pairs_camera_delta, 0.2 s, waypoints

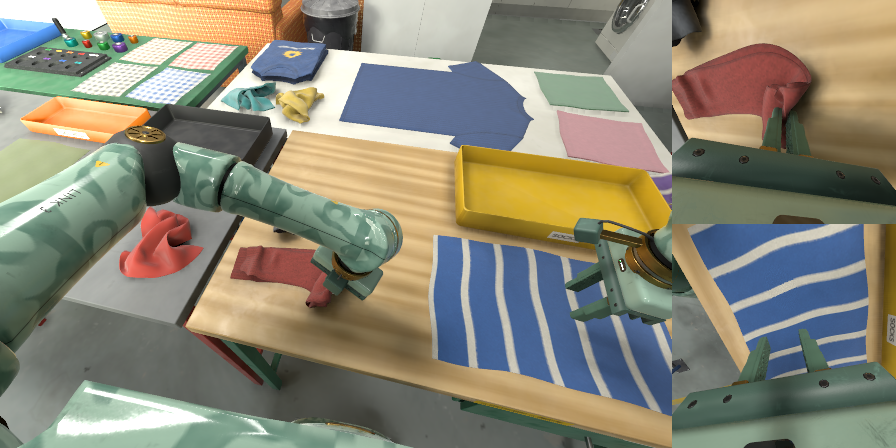R 385 120 455, -6 56 82, 29 -78 55, 40. L -5 117 566, -24 47 85, 81 58 -9, 8. Base. Head 10 52. Camera 1405, 0 -62 -79

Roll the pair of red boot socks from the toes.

R: position x=+0 y=+0 z=+0 | L: position x=-4 y=-5 z=-3 rotation rx=-3.5 ry=+3.7 rz=-4.2 grip=-2 | base forward=+0 left=+0 turn_left=+0.0
